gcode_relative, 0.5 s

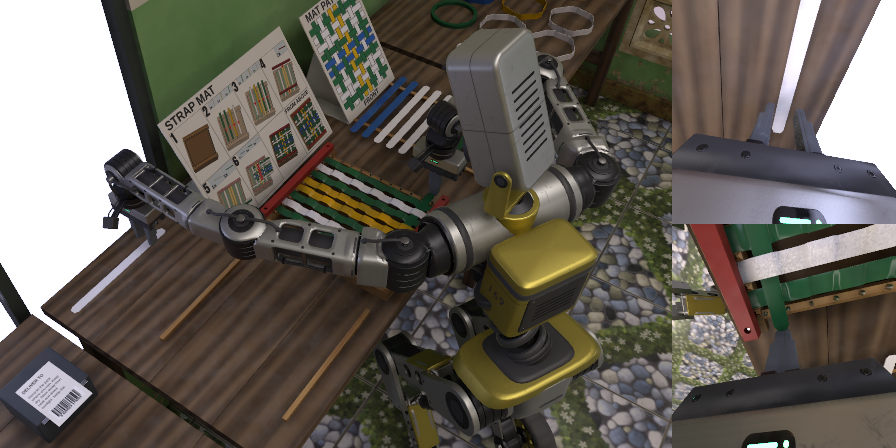R 291 -24 52, 0 0 -100, 87 49 0, 0. L 486 602 26, 0 0 -100, 88 47 0, 28. Base. Camera -579 691 1206, 58 -30 -76, -47 -89 0

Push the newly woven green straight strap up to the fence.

T1 G91 G1 X-2.5 Y3.3 Z0.1 A0.0 B0.0 C0.0 S0.4
